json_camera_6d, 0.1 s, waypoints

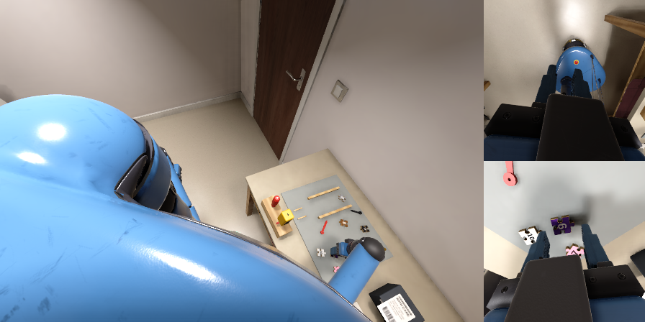R 442 418 786, 1 52 85, 97 20 -13, 52. L -306 99 810, 0 52 85, 99 -13 8, 26. Base. Camera 948, 0 -52 -85
{"right": {"position": [0.442, 0.418, 0.786], "rotation": [0.242, -0.829, 0.504, 0.970, 0.204, -0.131], "gripper": 0.052}, "left": {"position": [-0.306, 0.099, 0.810], "rotation": [-0.153, -0.844, 0.514, 0.988, -0.131, 0.079], "gripper": 0.026}, "base": [0.000, 0.000, 0.000]}

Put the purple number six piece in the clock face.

{"right": {"position": [0.441, 0.430, 0.807], "rotation": [0.259, -0.826, 0.501, 0.966, 0.218, -0.140], "gripper": 0.052}, "left": {"position": [-0.306, 0.099, 0.810], "rotation": [-0.153, -0.844, 0.514, 0.988, -0.131, 0.079], "gripper": 0.026}, "base": [0.000, 0.000, 0.000]}
